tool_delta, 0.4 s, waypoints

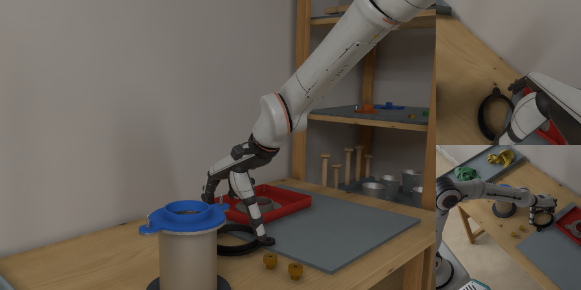R 34 349 934, 6 100 7, -68 -1 74, 136, tips 21 -16 175, 34 149 177, 9 149 178, -14 57 94, -30 55 85. Base. Camera 404, 0 18 98, 100 0 0

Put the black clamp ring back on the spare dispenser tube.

R503499537500498499500t500500500i500500501m500500500r500500500l500500500 B500500500
